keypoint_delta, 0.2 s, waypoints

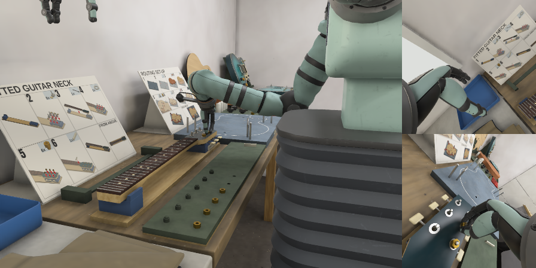R 23 270 1156, -1 100 0, 34 0 94, 5, tips 13 30 104, 21 48 105, 5 47 105. L -227 -61 630, 0 100 0, 94 0 -34, 70, tips 12 2 105, 18 -80 105, 3 -81 105. Base. Camera 329, 0 24 97, 100 0 0

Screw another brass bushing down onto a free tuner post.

R499500499503500506500500497t500500500i500500500m500500500 L500500500t500500500i500500500m500500500 B500500500
